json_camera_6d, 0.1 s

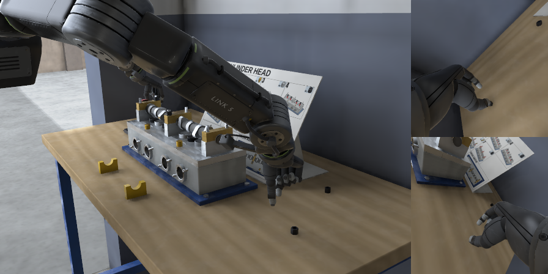R 138 114 821, 3 95 31, 43 -29 85, 17, tips 13 19 105, 13 60 106, 6 37 62, -8 34 56, -18 33 50. L -196 -129 1623, 3 95 30, -87 17 -46, 17, tips 12 -19 105, 13 -60 106, 6 -37 62, -8 -33 56, -18 -33 50. Base. Camera 442, -3 -95 -30
{"right": {"position": [0.138, 0.114, 0.821], "rotation": [-0.901, -0.109, 0.420, 0.433, -0.286, 0.855], "gripper": 0.017, "thumb": [0.013, 0.019, 0.105], "index": [0.013, 0.060, 0.106], "middle": [0.006, 0.037, 0.062], "ring": [-0.008, 0.034, 0.056], "little": [-0.018, 0.033, 0.050]}, "left": {"position": [-0.196, -0.129, 1.623], "rotation": [0.492, 0.242, -0.836, -0.870, 0.174, -0.461], "gripper": 0.017, "thumb": [0.012, -0.019, 0.105], "index": [0.013, -0.060, 0.106], "middle": [0.006, -0.037, 0.062], "ring": [-0.008, -0.033, 0.056], "little": [-0.018, -0.033, 0.050]}, "base": [0.000, 0.000, 0.000]}

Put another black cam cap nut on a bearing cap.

{"right": {"position": [0.176, 0.129, 0.819], "rotation": [-0.882, -0.109, 0.458, 0.470, -0.277, 0.838], "gripper": 0.016, "thumb": [0.013, 0.019, 0.105], "index": [0.013, 0.060, 0.106], "middle": [0.006, 0.036, 0.062], "ring": [-0.008, 0.034, 0.056], "little": [-0.018, 0.033, 0.049]}, "left": {"position": [-0.198, -0.119, 1.651], "rotation": [0.589, 0.224, -0.777, -0.808, 0.202, -0.554], "gripper": 0.017, "thumb": [0.012, -0.020, 0.104], "index": [0.013, -0.059, 0.105], "middle": [0.006, -0.037, 0.062], "ring": [-0.008, -0.034, 0.055], "little": [-0.018, -0.032, 0.050]}, "base": [0.000, 0.000, 0.000]}
